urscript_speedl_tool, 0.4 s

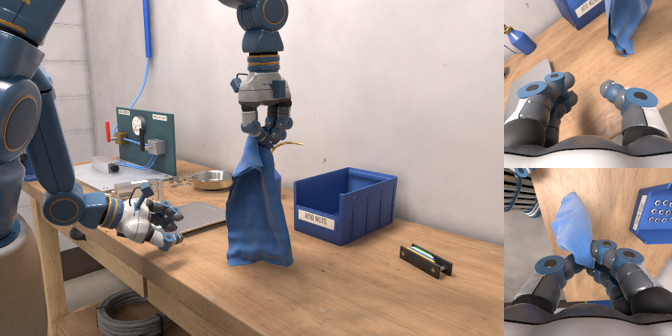R 26 115 781, 3 100 3, 77 -4 63, 0, tips 0 -8 112, 16 8 114, -16 8 114. L -170 321 821, 81 41 42, 29 34 -89, 30, tips 0 27 116, 15 -25 118, -15 -25 118. Camera 385, 0 23 97, 100 0 0

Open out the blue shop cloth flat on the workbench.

speedl(in_tool([0.010, -0.012, -0.176, 0.00, 0.00, 0.00]), a=5) # right
rq_move(255) # right
set_thumb([0.000, 0.000, 0.000]) # right
set_index([0.000, 0.000, 0.000]) # right
set_middle([0.000, 0.000, 0.000]) # right
speedl(in_tool([0.000, 0.000, 0.000, 0.00, 0.00, 0.00]), a=5) # left
rq_move(190) # left
set_thumb([0.000, 0.000, 0.000]) # left
set_index([0.000, 0.000, 0.000]) # left
set_middle([0.000, 0.000, 0.000]) # left
